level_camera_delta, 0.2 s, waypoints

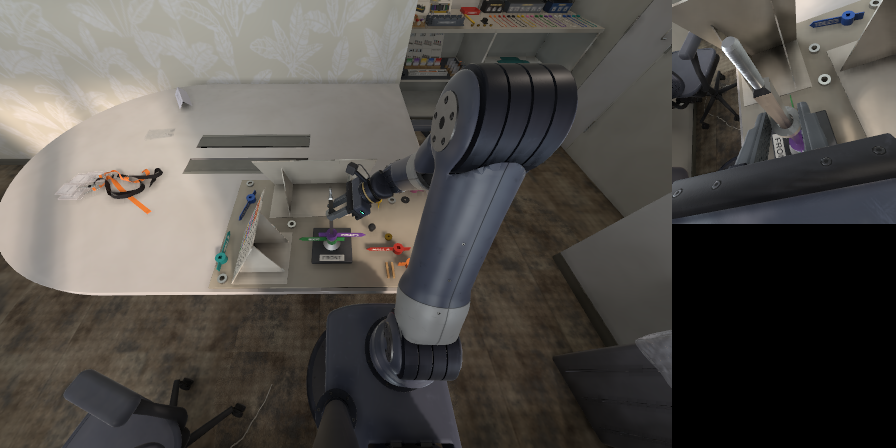R -12 543 411, -77 64 -1, 0 1 100, 32. Base. Head 0 56. Camera 778, 0 83 56, 100 0 0

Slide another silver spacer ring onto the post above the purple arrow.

R499506501500500500468 B500500500
